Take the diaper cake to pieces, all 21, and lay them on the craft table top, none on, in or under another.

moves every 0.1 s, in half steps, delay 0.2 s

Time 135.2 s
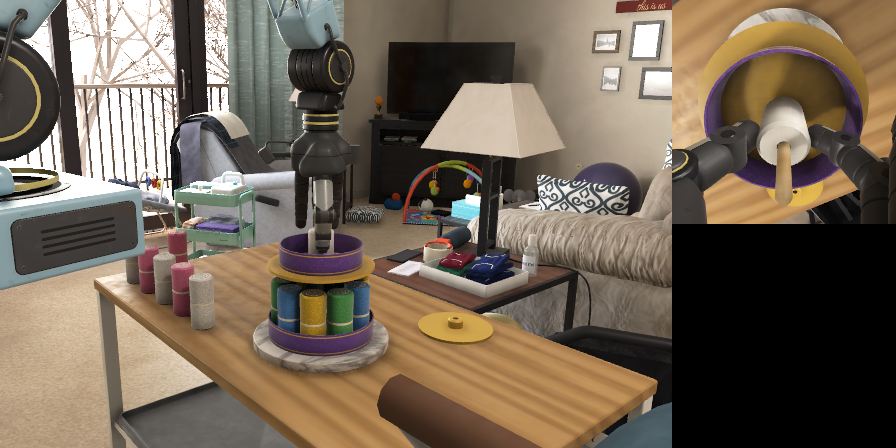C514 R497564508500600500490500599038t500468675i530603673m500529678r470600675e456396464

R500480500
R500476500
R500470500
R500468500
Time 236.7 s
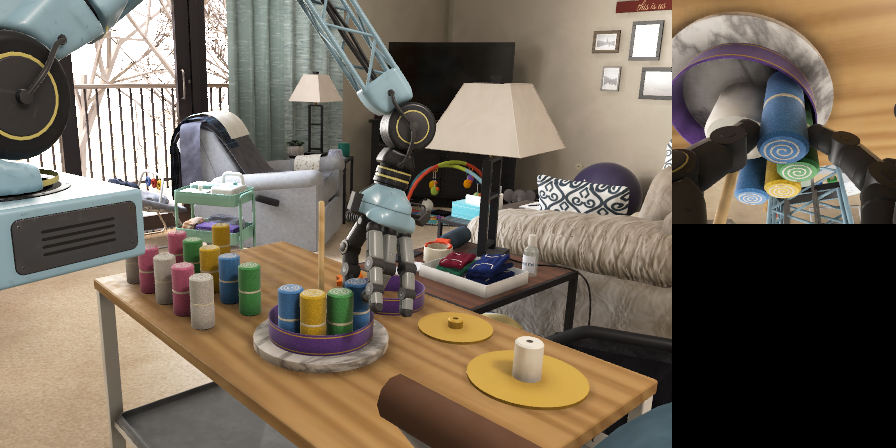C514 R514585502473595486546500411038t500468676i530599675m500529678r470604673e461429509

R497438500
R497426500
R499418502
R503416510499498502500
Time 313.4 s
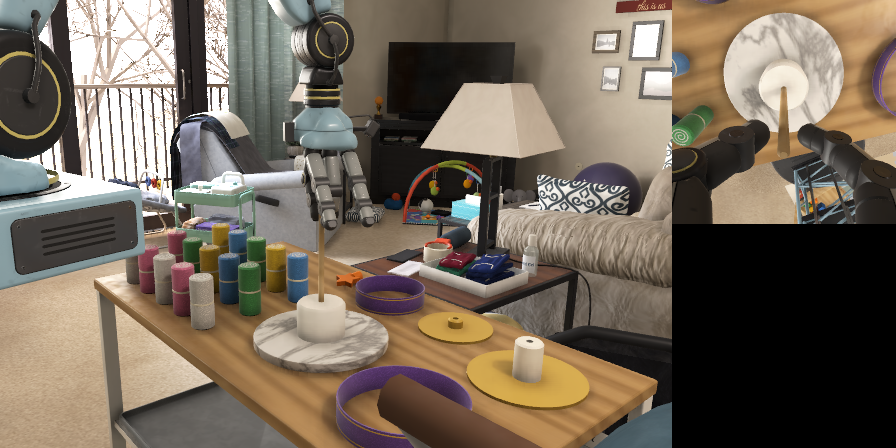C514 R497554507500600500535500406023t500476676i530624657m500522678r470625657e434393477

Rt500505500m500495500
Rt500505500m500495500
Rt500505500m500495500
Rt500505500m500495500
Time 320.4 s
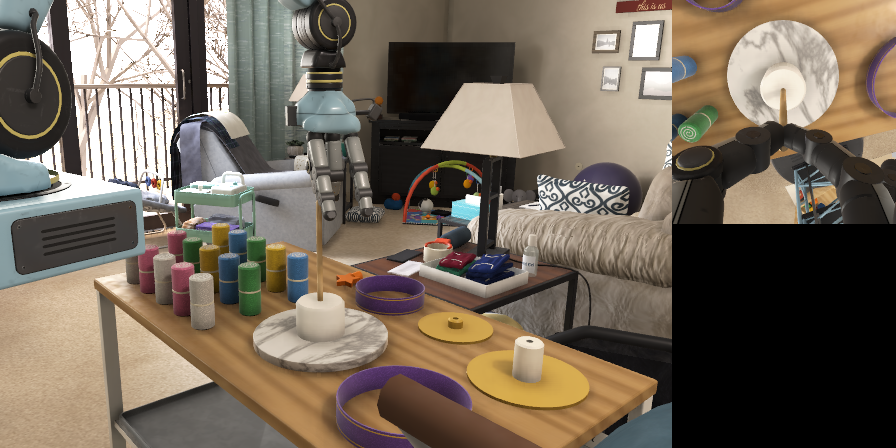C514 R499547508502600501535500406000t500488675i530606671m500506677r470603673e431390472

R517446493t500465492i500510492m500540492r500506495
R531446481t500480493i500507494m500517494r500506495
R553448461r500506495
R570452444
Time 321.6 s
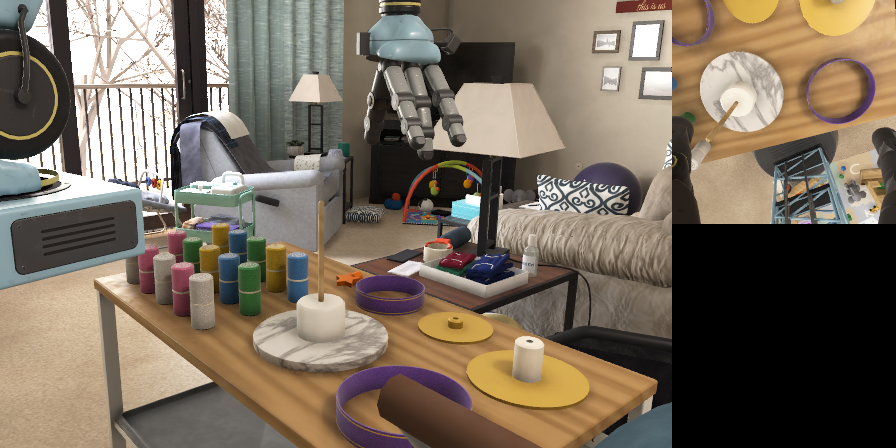C514 R528520485501600501535501406152t500407676i530625657m500591678r470624658e435386458

R580458434
R581458435
R581456435
R578456436
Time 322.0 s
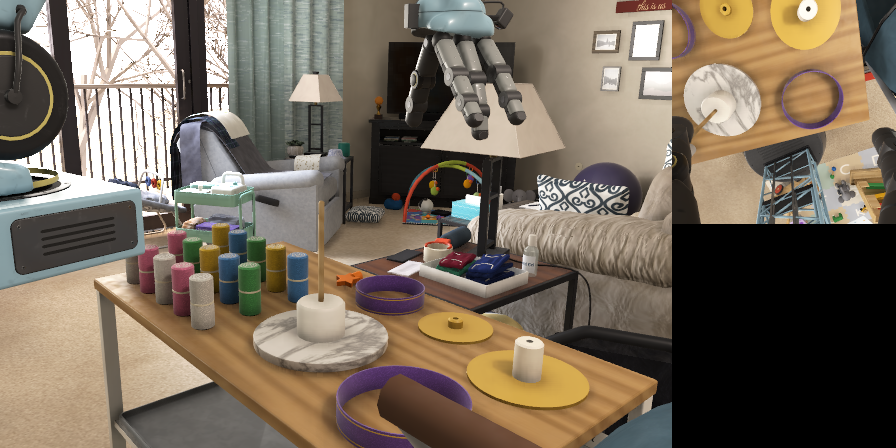C514 R543511472501600501535501406152t500407676i530625657m500591678r470624658e441388457

R576456439
R571460443
R564462445
R555466451
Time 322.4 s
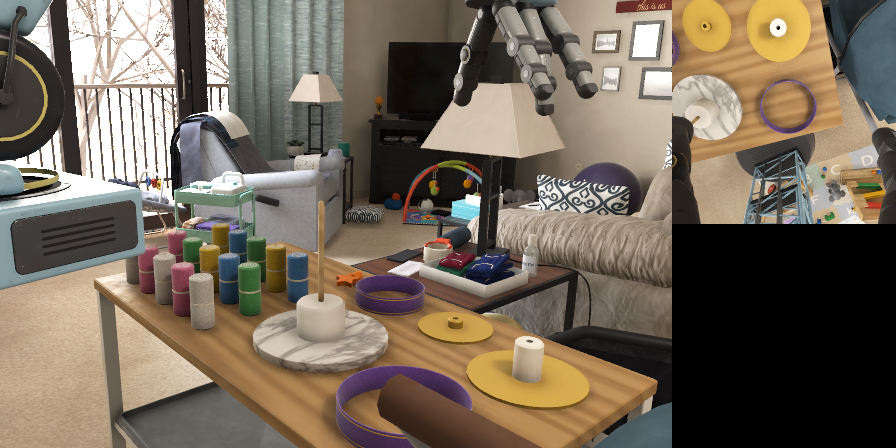C514 R559502460501600501535501406152t500407676i530625657m500591678r470624658e451391457

R546472457
R537478465
R528484476
R516490485
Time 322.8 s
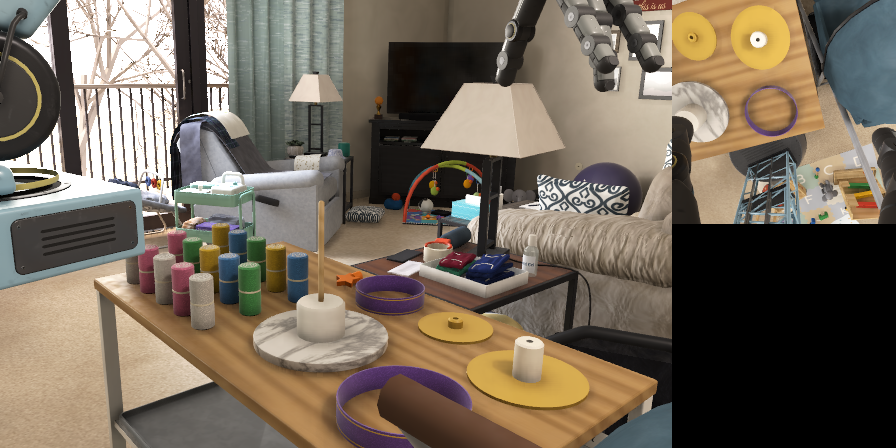C514 R571495450501600501535500406152t500407676i530625657m500591678r470624658e459394456

hold
hold
R500500500
hold
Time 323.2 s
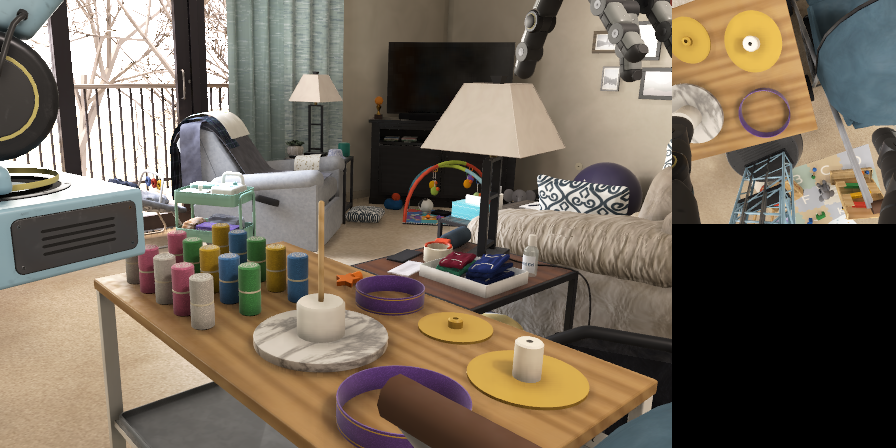C514 R575493446501600501535500406152t500407676i530625657m500591678r470624658e462396455

hold
hold
hold
hold
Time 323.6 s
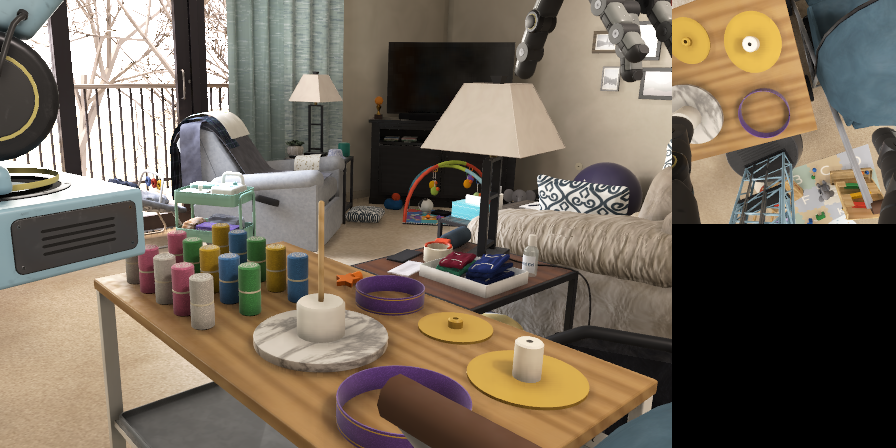C514 R575493446501600501535500406152t500407676i530625657m500591678r470624658e462396455

hold
hold
hold
hold
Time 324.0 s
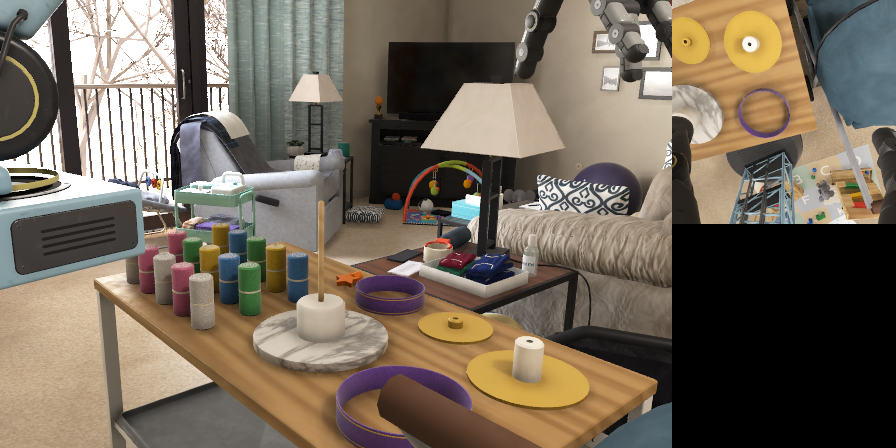C514 R575493446501600501535500406152t500407676i530625657m500591678r470624658e462396455

done
